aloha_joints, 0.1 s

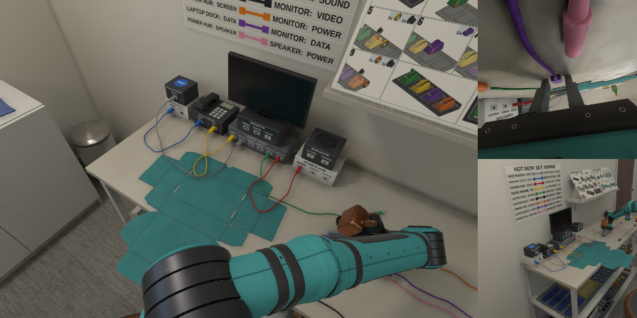R joints 29 19 98 37 98 -135, 687 -191 836, -14 76 -64, -98 -17 1, 27. Camera 226 -213 1555, 53 43 -73, 66 -76 3
[0.502, 0.329, 1.706, 0.649, 1.715, -2.359, 0.24]

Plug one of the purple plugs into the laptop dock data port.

[0.503, 0.329, 1.707, 0.653, 1.713, -2.365, 0.00]
